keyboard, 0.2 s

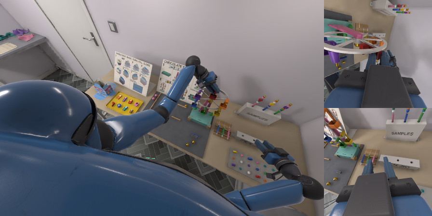R 550 605 163, 9 53 84, 99 0 -11, 33. L 320 485 437, 72 63 -28, 56 -77 -30, 16. Base. Camera 823, 0 84 55, 100 0 0

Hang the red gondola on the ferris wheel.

L> z20
